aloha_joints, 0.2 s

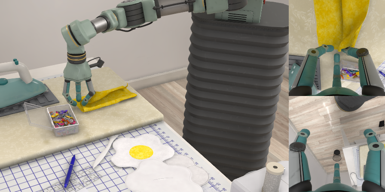R joints 107 12 -84 94 -114 121 132, 453 4 267, 0 0 -100, 0 100 0, 142, tips 0 -82 147, 71 41 147, -71 41 147. L joints 78 14 83 61 68 113 62, 487 599 44, 0 0 -100, -99 11 0, 20, tips 0 19 146, 15 -9 146, -15 -8 146. Torso joints 424. Camera -40 1793 797, 21 -84 -49, -97 -26 3
[1.358, 0.252, 1.455, 1.070, 1.193, 1.970, 1.081, 0.14, 0.000, 0.019, 0.146, 0.015, -0.009, 0.146, -0.015, -0.008, 0.146, 1.869, 0.218, -1.470, 1.637, -1.995, 2.117, 2.300, 1.00, 0.000, -0.082, 0.147, 0.071, 0.041, 0.147, -0.071, 0.041, 0.147, 0.424]

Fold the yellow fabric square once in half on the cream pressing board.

[1.358, 0.254, 1.455, 1.066, 1.192, 1.971, 1.083, 0.17, 0.000, 0.020, 0.147, 0.017, -0.010, 0.147, -0.017, -0.010, 0.147, 1.869, 0.217, -1.471, 1.636, -1.995, 2.116, 2.299, 1.00, 0.000, -0.082, 0.147, 0.071, 0.041, 0.147, -0.071, 0.041, 0.147, 0.424]
